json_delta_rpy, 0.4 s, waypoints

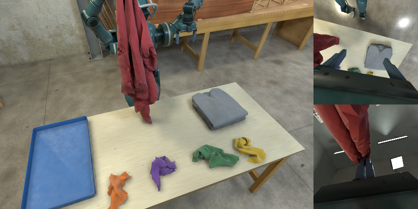R 473 -147 1760, 100 0 8, 0 100 0, 4. L 337 246 1342, 0 0 -100, 0 100 0, 110. Base. Camera 1432 -355 1938, -67 24 -70, 34 94 0

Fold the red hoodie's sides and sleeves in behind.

{"right": {"position": {"x": -0.7, "y": 0.2, "z": 1.3}, "rotation": {"roll": -0.1, "pitch": -0.5, "yaw": 0.0}, "grip": 0.00}, "left": {"position": {"x": 9.0, "y": 9.0, "z": -6.7}, "rotation": {"roll": -0.1, "pitch": -2.0, "yaw": -2.9}}, "base": {"forward": -0.1, "left": -0.1, "turn_left": 0.0}}
